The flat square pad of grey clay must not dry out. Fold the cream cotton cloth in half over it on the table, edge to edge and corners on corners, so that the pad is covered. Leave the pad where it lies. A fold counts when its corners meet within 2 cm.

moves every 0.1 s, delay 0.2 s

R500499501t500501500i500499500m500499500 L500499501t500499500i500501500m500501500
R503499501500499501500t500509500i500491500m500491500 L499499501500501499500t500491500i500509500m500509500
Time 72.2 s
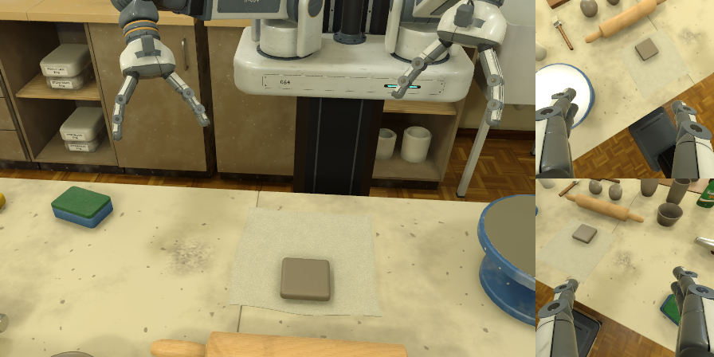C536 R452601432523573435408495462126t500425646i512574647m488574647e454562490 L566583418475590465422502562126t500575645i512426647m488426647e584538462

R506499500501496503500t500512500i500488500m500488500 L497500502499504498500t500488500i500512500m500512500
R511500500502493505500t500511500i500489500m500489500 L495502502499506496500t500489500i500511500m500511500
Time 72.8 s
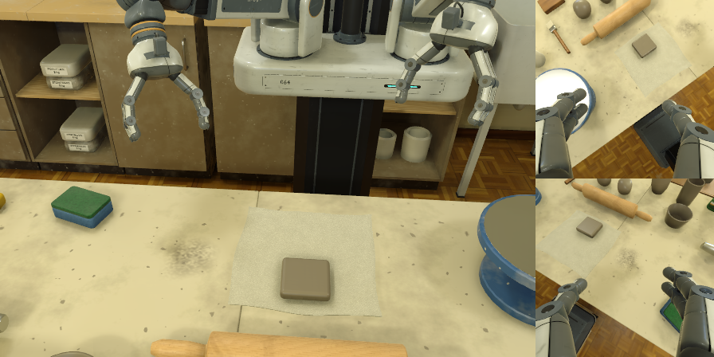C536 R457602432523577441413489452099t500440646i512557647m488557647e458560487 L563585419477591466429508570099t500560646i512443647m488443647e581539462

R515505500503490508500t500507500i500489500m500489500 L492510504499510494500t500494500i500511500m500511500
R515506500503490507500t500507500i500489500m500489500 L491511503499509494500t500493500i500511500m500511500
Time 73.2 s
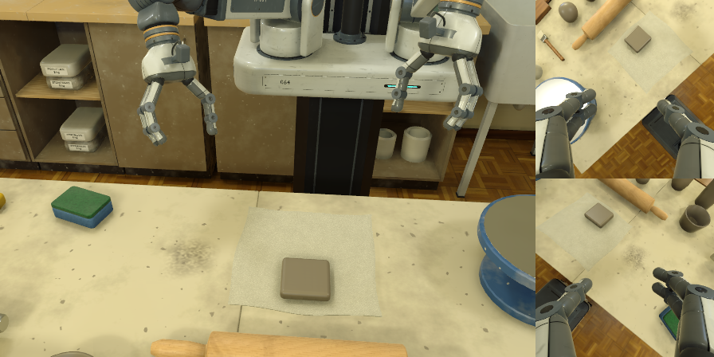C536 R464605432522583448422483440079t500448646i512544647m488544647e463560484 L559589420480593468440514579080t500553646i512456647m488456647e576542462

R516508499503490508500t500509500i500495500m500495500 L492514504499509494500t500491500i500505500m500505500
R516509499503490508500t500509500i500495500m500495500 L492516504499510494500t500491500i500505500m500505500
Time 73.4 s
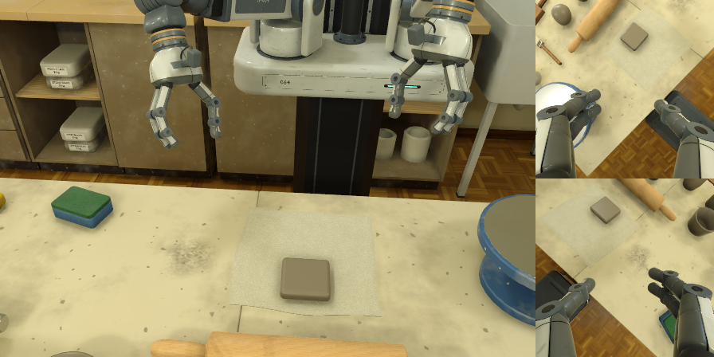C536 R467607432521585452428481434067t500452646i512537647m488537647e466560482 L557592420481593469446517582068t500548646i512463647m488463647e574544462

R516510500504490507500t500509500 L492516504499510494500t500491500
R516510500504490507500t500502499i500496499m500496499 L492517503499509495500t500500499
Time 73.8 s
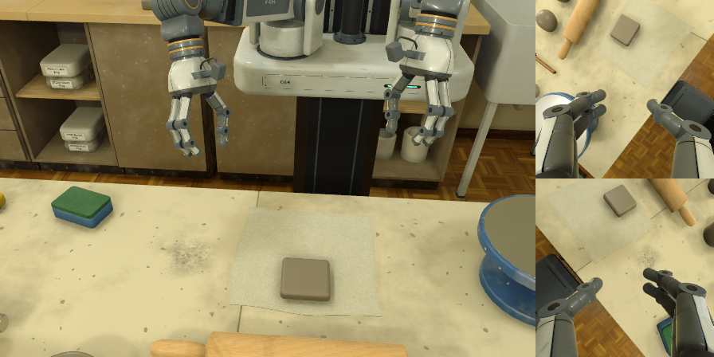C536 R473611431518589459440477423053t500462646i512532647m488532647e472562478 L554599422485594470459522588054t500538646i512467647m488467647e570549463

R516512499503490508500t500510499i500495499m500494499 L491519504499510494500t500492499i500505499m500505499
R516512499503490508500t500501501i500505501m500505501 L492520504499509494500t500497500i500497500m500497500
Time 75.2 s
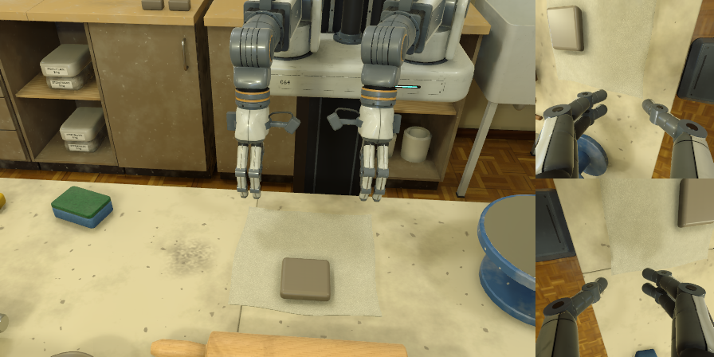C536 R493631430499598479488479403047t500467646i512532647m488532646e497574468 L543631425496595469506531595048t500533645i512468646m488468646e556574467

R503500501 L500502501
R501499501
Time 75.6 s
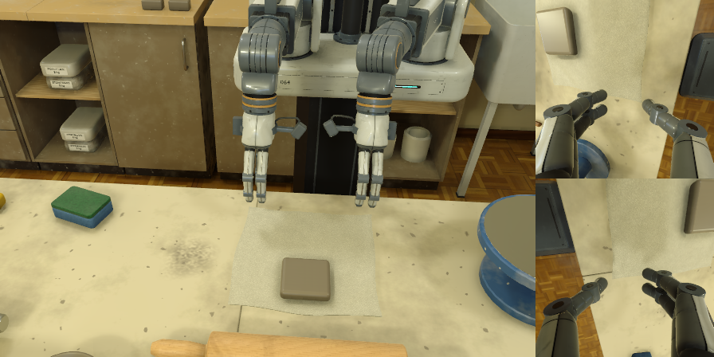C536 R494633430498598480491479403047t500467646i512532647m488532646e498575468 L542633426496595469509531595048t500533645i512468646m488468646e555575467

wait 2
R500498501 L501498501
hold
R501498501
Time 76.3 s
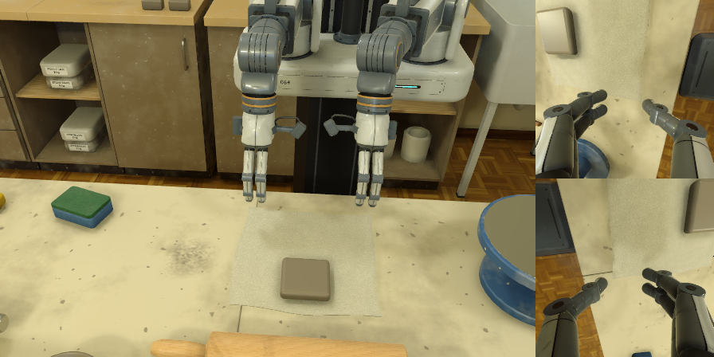C536 R494632430498598480491479403047t500467646i512532647m488532646e498574468 L542632426496595469509531595048t500533645i512468646m488468646e556575467

hold
R500501501501500500500t500505500i500495500m500495500 L500500501501500499500t500495500i500505500m500505500
R500508499504500500500 L500507499506500499500
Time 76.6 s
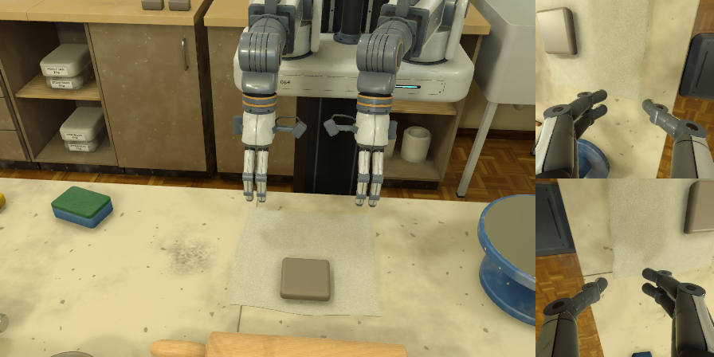C536 R494632430498598480491479403047t500467646i512532647m488532646e498574468 L542632426496595469509531595048t500533645i512468646m488468646e556575467

R501515497507500499500t500505500i500495500 L499514497511500499500
R501518496509500499500t500501500i500499500m500499500 L499517495514500498500t500496500i500505500m500505500
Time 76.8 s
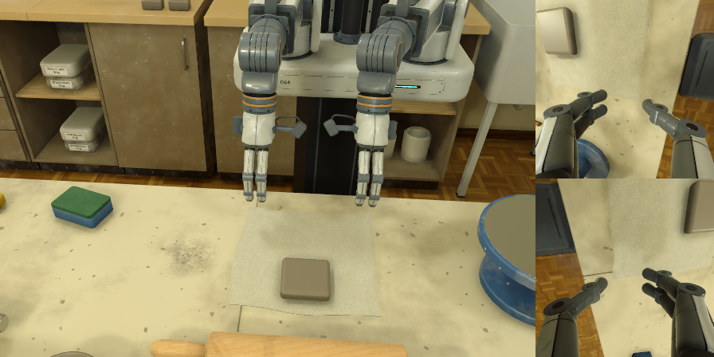C536 R494633431498598481491480402044t500469646i512530647m488530646e498575466 L542633426497596471509530595044t500531645i512470646m488470646e555575465

R501515497510500499500t500507498i500495499m500495499 L499516496515500498500t500494499i500505499m500505499
R501509498510500499500t500502500i500497500m500497500 L500514497515500498500t500498500i500503500m500503500
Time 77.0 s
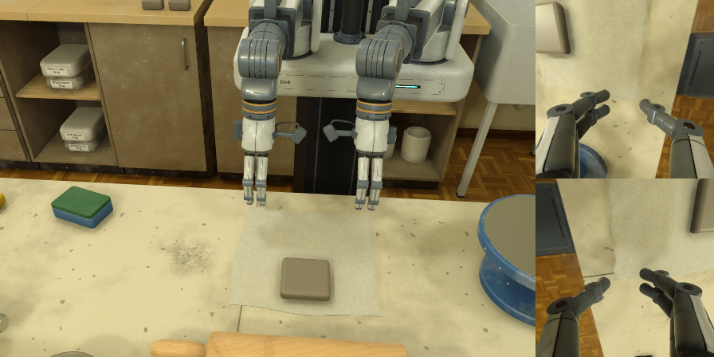C536 R494637430499599486491486401038t500472646i512527647m488527646e498578462 L542637425498598479509521597039t500528645i512472646m488472646e554577459

R501503498509500499500t500508498i500494499m500495499 L500512497514500499500t500492498i500506499m500506499
R501500499t500499500i500501500m500501500 L500508498t500501501i500500501m500500501
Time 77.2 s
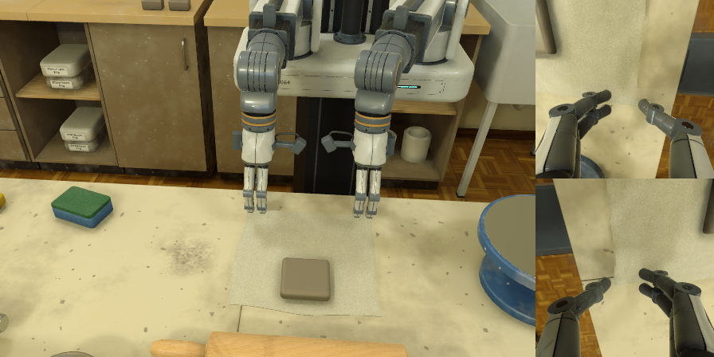C536 R494640429499600493491493401034t500475645i512526646m488526646e497579457 L542640425500599490510510599033t500525645i512475646m488475646e552579452

R501501501502500500500t500498500i500501500m500500501 L500506500503500500500
R501502502t500497501m500501501 L500505502
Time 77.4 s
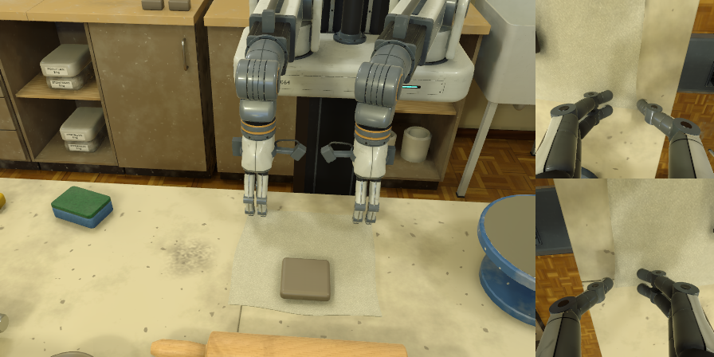C536 R494640429500600499491499400029t500477645i512523646m488524646e497580454 L542643424500600499510501600028t500523644i512478646m488478646e552581447

R500502501t500498501 L500505501t500502500
R500501500 L500505500i500499500m500499500
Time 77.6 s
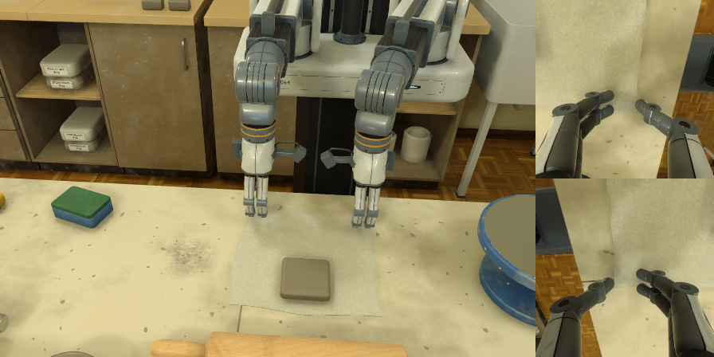C536 R495641429500600500491500400032t500475645i512524646m488525646e497580454 L542644424500600500510500600031t500525646i512477647m488477647e552582447

R500501501 L500504500
R500501501 L500505501
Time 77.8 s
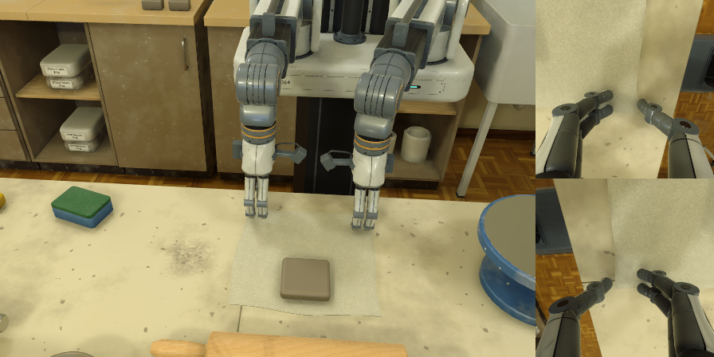C536 R495642429500600500491500400033t500474645i512525646m488525647e497580454 L542645424500600500510500600032t500526646i512476647m488476647e552582447

R500502500
Li500498500
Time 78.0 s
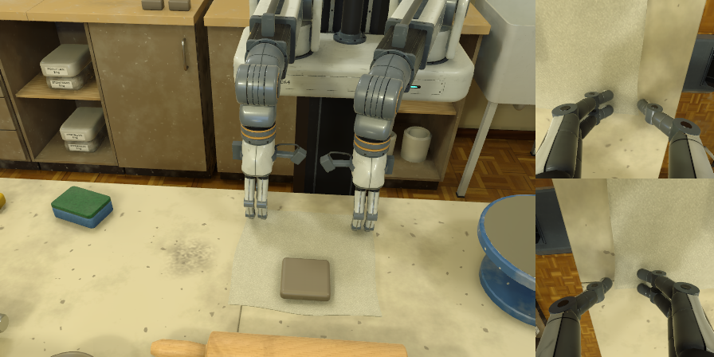C536 R495642429500600500491500400033t500474645i512525646m488525647e497581454 L542645424500600499510501600032t500526645i512477646m488477646e552583447

Lm500498501
Lt500500501i500498501
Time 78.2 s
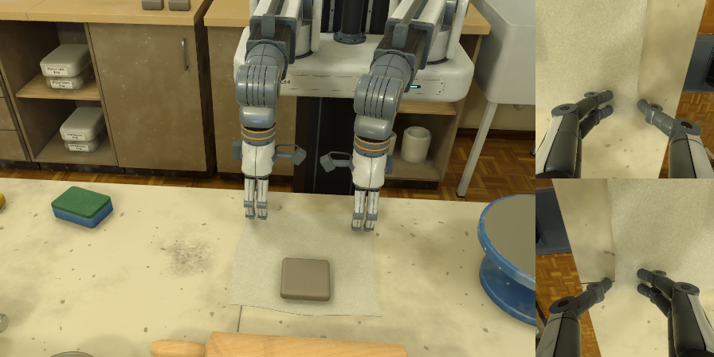C536 R494642429500600500491500400033t500474645i512525646m488525647e497581454 L542645424500600499510501600032t500525645i512476646m488476646e552583447

hold
Lm500498501
L500503500t500501501
R500501500 L500502500
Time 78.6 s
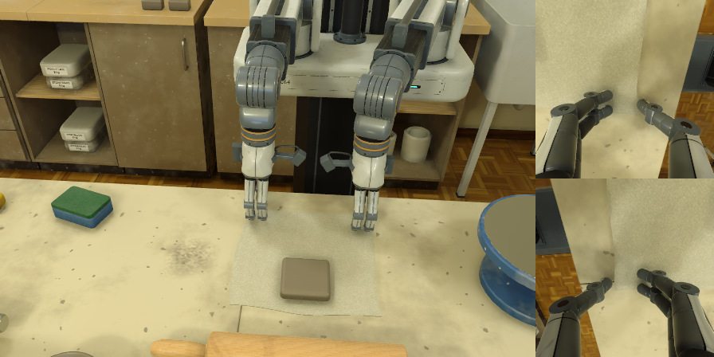C536 R494642429500600500491500400033t500474645i512525646m488525647e497581454 L542645424500600499510501600032t500525645i512476646m488476646e552583447

Li500498501
R500501501 L500501500m500498501
hold
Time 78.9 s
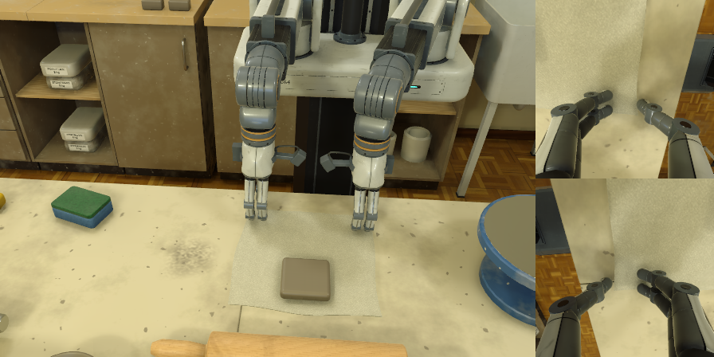C536 R494643429500600500491500400033t500474645i512525646m488525647e497582454 L542645424500600500510500600032t500525646i512476646m488476646e552583447

Lt500502500
hold
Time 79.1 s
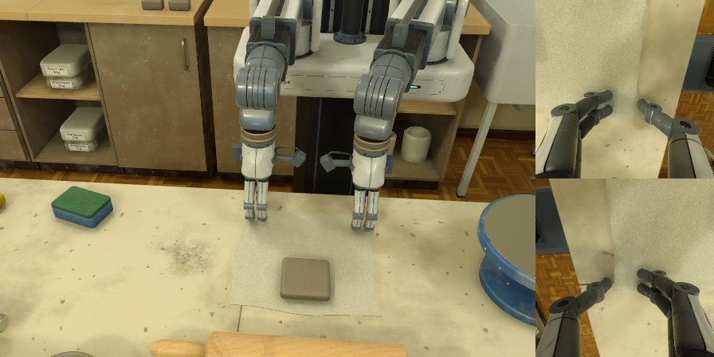C536 R494643429500600500491500400033t500474645i512525646m488525647e497582454 L542645424500600500510500600032t500525646i512476647m488476646e552583447

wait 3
R501500500 Lm500497501
R501501500
R500502500
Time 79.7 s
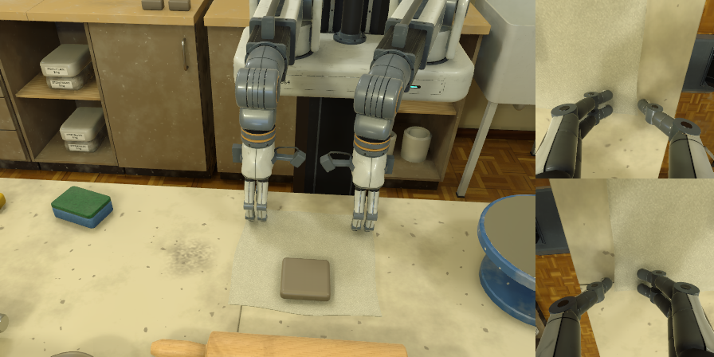C536 R494643429500600500491500400033t500474645i512525646m488525647e497582454 L542645424500600499510501600033t500526646i512476647m488476646e552583447

hold
hold
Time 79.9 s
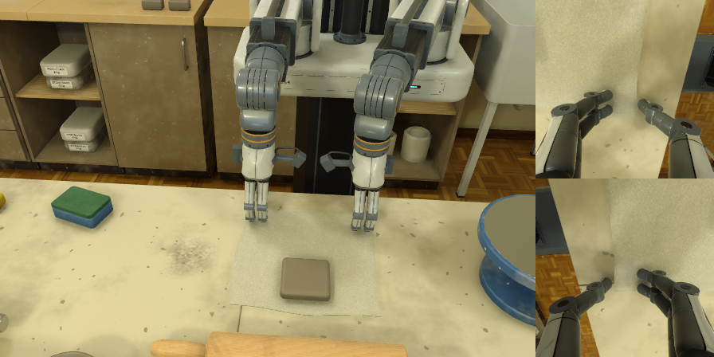C536 R495644429500600500491500400033t500474645i512525646m488525647e497582454 L542645424500600499510501600033t500526646i512476647m488476647e552583447

Rt500501500m500499500 Lt500499500i500499501m500498501
R501500499t500505500i500496500m500495500 L499501498t500495500i500504500m500504500
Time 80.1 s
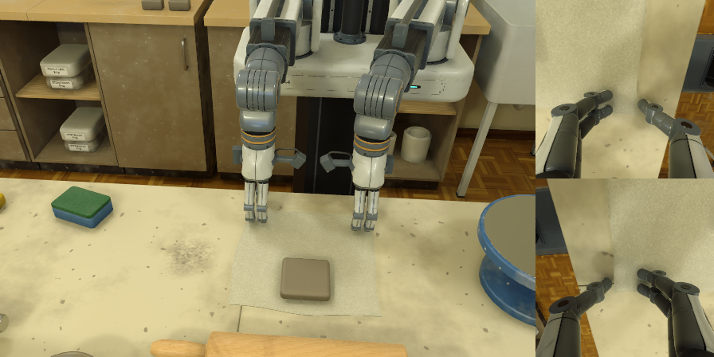C536 R494644429500600500491499400033t500474645i512525646m488524647e497582454 L542645424500600499510501600033t500526646i512476647m488476647e552583447

R502499495 L498501495i500505500m500505500
R503499492t500505500m500495500 L497501492t500495500i500505500m500505500
R503499490t500505500i500496500m500495500 L496501491t500495500i500505500m500504500
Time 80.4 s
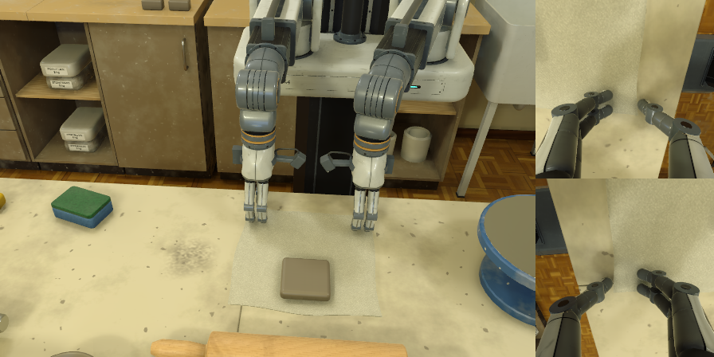C536 R495644429500600499491499400029t500477645i512523646m488522646e497582453 L542645424500600499510501600029t500524646i512478647m488478646e551583446

R503500491t500505500i500496500m500495500 L495501491t500495500i500504500m500504500
R503500491t500505500m500496500 L495501491t500495500i500504500m500504500
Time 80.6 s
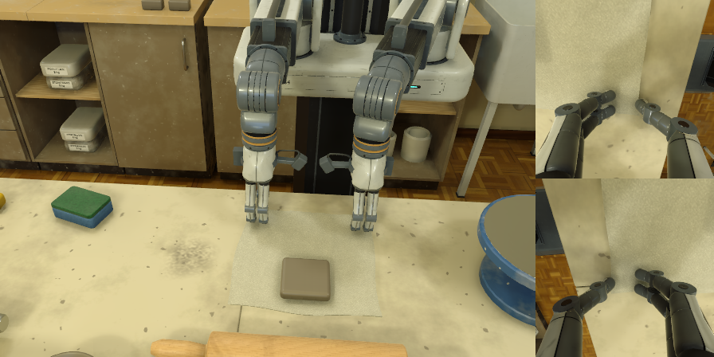C536 R495644427500600500491500400024t500479645i512521646m488519646e498582451 L541645422500600500510500600024t500522646i512481646m488481646e550583445

R502500493t500505500i500496500m500496500 L497501493t500495500i500504501m500504501
Rt500505500i500496501m500496501 Lt500495500i500504501m500504501
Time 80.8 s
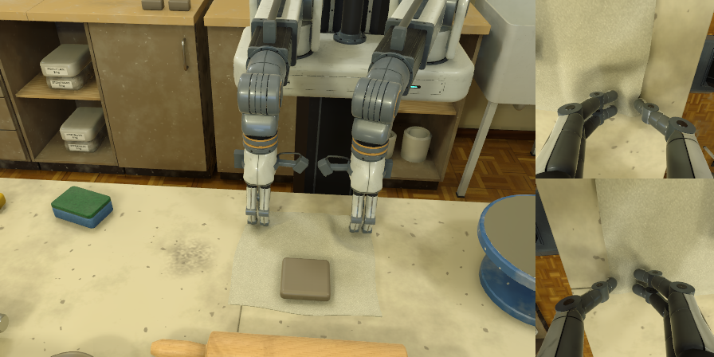C536 R496644425500600500491500400018t500482645i512519646m488516646e498583449 L540645420500600500510500600019t500520646i512484646m488484646e550583443

R500501500t500505500 Lt500495500i500504501m500504501
Rt500505500i500496500m500496500 Lt500495500i500505500m500504500
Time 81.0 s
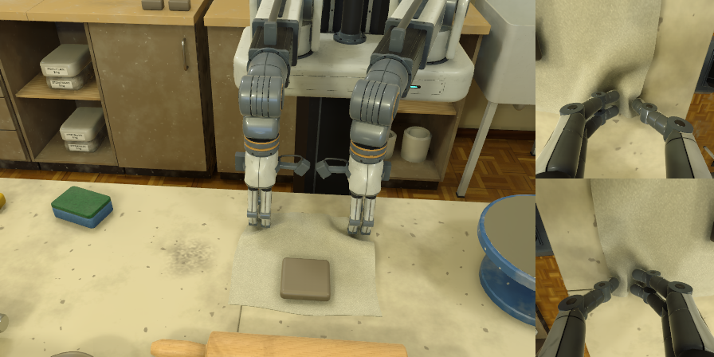C536 R496644423500600500491500400013t500485645i512517646m488513646e498583448 L539645419500600500510500600014t500517646i512487646m488486646e549583442

Rt500505500i500495500m500496500 Lt500495500i500505500m500505500
R500501501t500505500i500495500m500496500 Lt500495500i500505500m500505500
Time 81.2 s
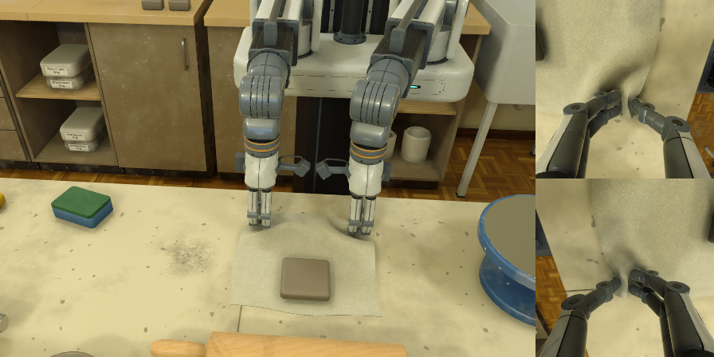C536 R496644423500600499491499400008t500488645i512515647m488511646e498582448 L539645419500600500510500600009t500514646i512489647m488489647e549583442

Rt500505500i500496500m500496500 Lt500495500i500505500m500504500
Rt500505500i500495500m500496500 Lt500495500i500505500m500505500
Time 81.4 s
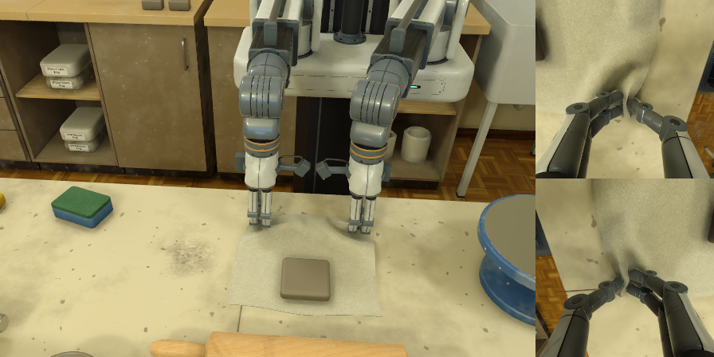C536 R496644423500600499491499400002t500491645i512512646m488509646e498583448 L539645419500600500510500600003t500512646i512492647m488491646e549583442

Rt500505500i500495500m500496500 Lt500495500i500505500m500505500
Rt500505500m500495500 L500501500t500494500i500505500
